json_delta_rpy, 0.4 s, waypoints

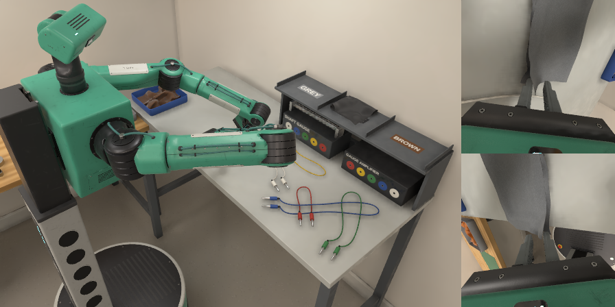R 404 -54 871, 0 59 -81, 0 -81 -59, 20. L 636 -46 868, -5 58 -82, -3 82 58, 20. Base. Camera -243 -1064 1891, 49 59 -64, 77 -64 0

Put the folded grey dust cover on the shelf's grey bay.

{"right": {"position": {"x": 2.1, "y": -28.3, "z": 16.2}, "rotation": {"roll": -0.1, "pitch": -0.1, "yaw": -0.3}, "grip": 0.24}, "left": {"position": {"x": -2.6, "y": -27.4, "z": 17.9}, "rotation": {"roll": -1.6, "pitch": 0.4, "yaw": 0.0}, "grip": 0.25}}
